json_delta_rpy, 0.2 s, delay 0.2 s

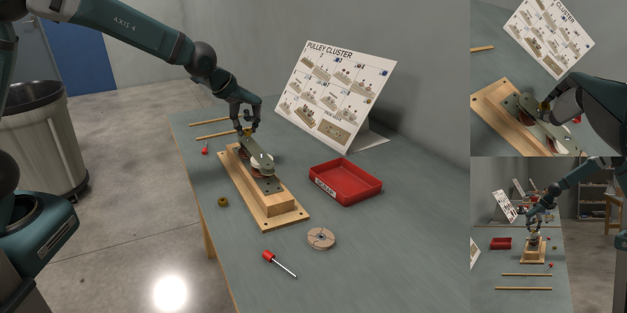R 411 -458 142, 0 0 -100, 59 -81 0, 10, tips 15 29 124, 15 64 125, 7 45 63. Base. Camera -323 -593 505, 84 20 -51, 19 -98 -7

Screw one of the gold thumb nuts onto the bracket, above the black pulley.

{"arm": {"position": {"x": 0.6, "y": -0.5, "z": -1.7}, "grip": 0.00}}
